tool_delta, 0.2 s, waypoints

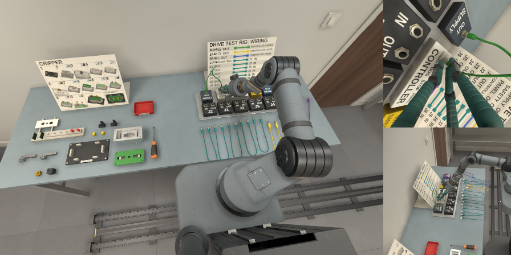R 194 835 718, -36 75 55, -93 -33 -17, 17. Base. Head -8 62. Camera 905, 0 88 47, 100 0 0

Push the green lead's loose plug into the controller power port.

R502499501501502500484 B500500500 E499500
